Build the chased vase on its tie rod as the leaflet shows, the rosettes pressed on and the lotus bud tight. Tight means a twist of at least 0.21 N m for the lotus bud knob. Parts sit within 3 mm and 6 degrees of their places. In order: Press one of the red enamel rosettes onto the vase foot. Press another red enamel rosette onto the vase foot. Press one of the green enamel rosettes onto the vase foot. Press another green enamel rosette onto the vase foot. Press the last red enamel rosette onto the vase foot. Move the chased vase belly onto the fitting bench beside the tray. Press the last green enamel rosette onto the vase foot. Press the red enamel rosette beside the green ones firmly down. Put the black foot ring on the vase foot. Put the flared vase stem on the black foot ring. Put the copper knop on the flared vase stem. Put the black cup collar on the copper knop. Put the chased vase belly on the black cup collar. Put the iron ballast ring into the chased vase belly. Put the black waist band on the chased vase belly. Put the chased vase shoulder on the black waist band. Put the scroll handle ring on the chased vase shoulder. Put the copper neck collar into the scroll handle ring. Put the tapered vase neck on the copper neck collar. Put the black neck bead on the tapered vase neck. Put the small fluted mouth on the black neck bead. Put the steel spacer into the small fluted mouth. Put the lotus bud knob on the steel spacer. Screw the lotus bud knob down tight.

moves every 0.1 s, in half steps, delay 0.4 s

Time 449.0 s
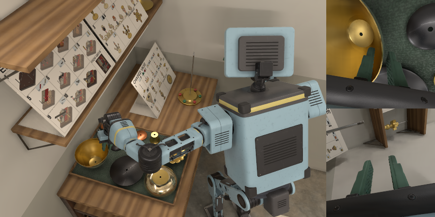C547 R587729567413466537531406487029e689802543 L423795453473595485584531544022e486733401

hold
hold
L500500500500500500478
hold
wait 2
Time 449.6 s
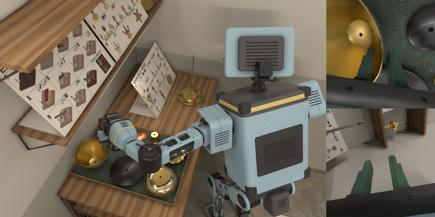C547 R587729567413466537531406487029e689802543 L422795453473595485584531544022e486733401

hold
hold
hold
hold
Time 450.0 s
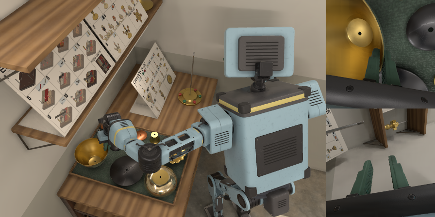C547 R587729567413466537531406487029e689802543 L422796453473595485584530544006e486734401

L500496500
hold
hold
L500500500500500500515
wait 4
